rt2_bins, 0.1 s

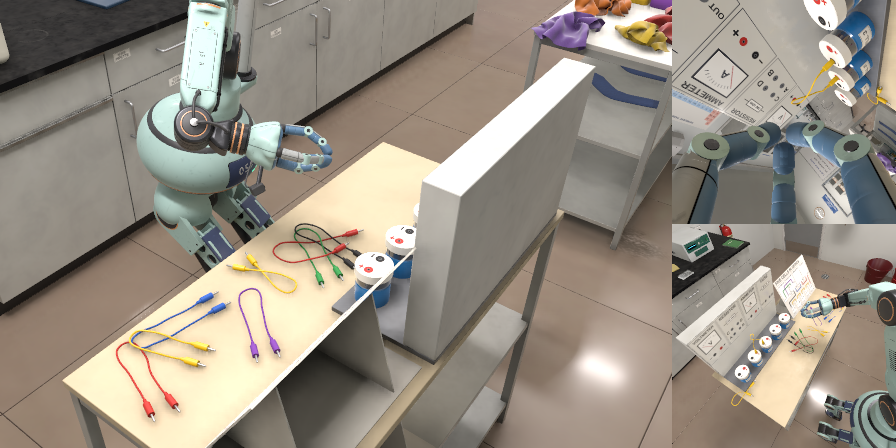R 446 -302 262, 83 50 -25, -55 78 -29, 6, tips 0 -12 147, 9 5 147, -10 6 147. Base. Camera 1004 -1303 984, -37 70 -61, 88 48 2

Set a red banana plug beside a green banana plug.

0 129 129 125 129 131 117 234 128 128 128 128 128 128 128 128 128 128 128 128
